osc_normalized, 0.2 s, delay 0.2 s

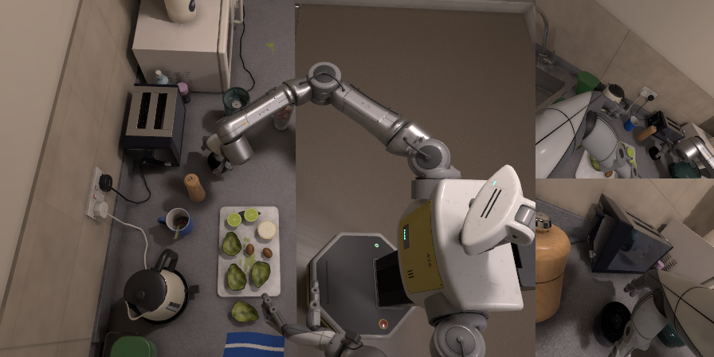R 712 -354 986, 0 1 -100, 71 -71 -1, 104, tips 9 -10 133, 26 113 135, 7 113 136, -11 44 71. L 478 123 1301, 20 -89 -40, -92 -31 22, 104, tips 9 10 133, 25 -111 135, 6 -113 135, -11 -113 131. Camera 564 184 2219, -3 -35 -94, -100 -2 4

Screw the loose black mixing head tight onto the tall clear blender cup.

[0.001, 0.003, -0.105, 0.000, 0.000, 0.000, -1.00, 0.000, 0.000, 0.000, 0.000, 0.000, 0.000, 0.000, 0.000, 0.000, 0.000, 0.000, 0.000, 0.000, 0.000, 0.000, 0.000, 0.000, 0.000, -1.00, 0.000, 0.000, 0.000, 0.000, 0.000, 0.000, 0.000, 0.000, 0.000, 0.000, 0.000, 0.000]
